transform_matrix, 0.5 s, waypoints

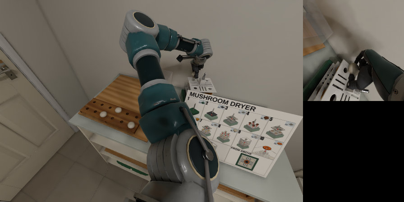R 69 -765 208, -23 -7 -97, 30 -95 0, 22, tips 16 21 107, 17 72 108, 6 44 68, -10 41 61, -21 41 55. Base. Head -68 45. Camera 82 -82 613, 26 -65 -71, -93 -37 0
matrix: 0.925 0.303 -0.231 0.069 0.295 -0.953 -0.071 -0.765 -0.242 -0.002 -0.970 0.208; gripper: 0.022; thumb: 0.016 0.021 0.107; index: 0.017 0.072 0.108; middle: 0.006 0.044 0.068; ring: -0.010 0.041 0.061; little: -0.021 0.041 0.055
base: 0.000 0.000 0.000
head: -1.186 0.785

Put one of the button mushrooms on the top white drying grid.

matrix: 0.925 0.303 -0.231 0.070 0.295 -0.953 -0.070 -0.764 -0.242 -0.003 -0.970 0.179; gripper: 0.018; thumb: 0.016 0.022 0.106; index: 0.018 0.068 0.107; middle: 0.006 0.044 0.067
